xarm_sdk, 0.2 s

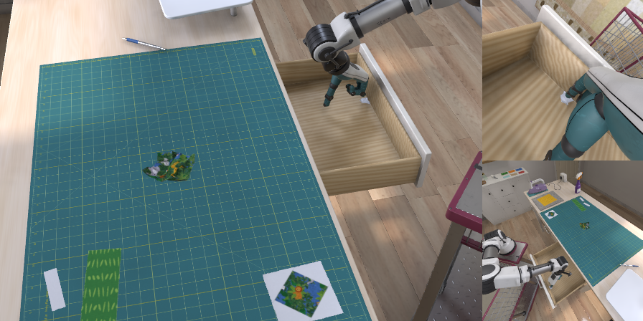R 96 -635 813, 6 -3 -100, -85 52 -7, 71, tips 15 -12 123, 15 105 124, 7 43 74, -10 40 66. Camera 1279 -161 1832, -58 -40 -71, -56 83 -2
arm.set_servo_cartesian([96.3, -634.8, 813.1, -176.3, 0.0, -121.5])
arm.set_gripper_position(630)
arm.move_thumb(14.7, -12.2, 122.7)
arm.move_index(15.2, 104.7, 124.1)
arm.move_middle(6.6, 43.2, 74.1)
arm.move_ring(-9.8, 40.5, 66.1)

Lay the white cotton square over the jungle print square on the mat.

arm.set_servo_cartesian([93.4, -631.5, 805.7, -176.3, 0.0, -120.4])
arm.set_gripper_position(631)
arm.move_thumb(14.8, -12.3, 122.7)
arm.move_index(15.2, 105.9, 124.0)
arm.move_middle(6.6, 43.1, 74.2)
arm.move_ring(-9.7, 40.5, 66.2)
